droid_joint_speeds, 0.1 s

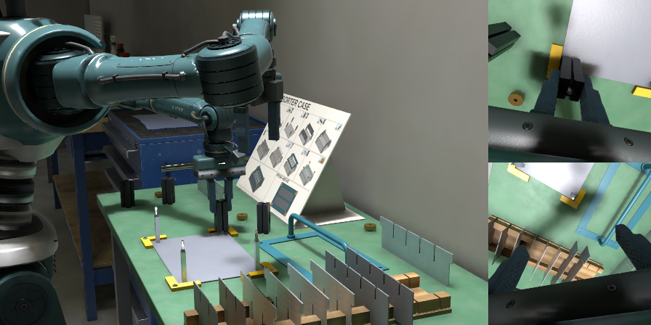R joints 96 60 -83 116 -82 99 -65, 401 -251 273, 1 1 -100, 85 53 1, 110. L joints 72 15 -91 87 -107 84 -26, 443 10 70, 0 0 -100, -99 17 0, 26. Torso joints 484. Base. Camera -229 -1357 529, 46 86 -23, 88 -48 -3

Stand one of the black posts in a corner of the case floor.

[0.00, 0.00, 0.00, 0.00, 0.00, 0.00, 0.00, 0.00, -0.05, -0.01, -0.03, -0.05, -0.04, -0.05, -0.02, 1.00, 0.000, 0.000, 0.000, 0.00]
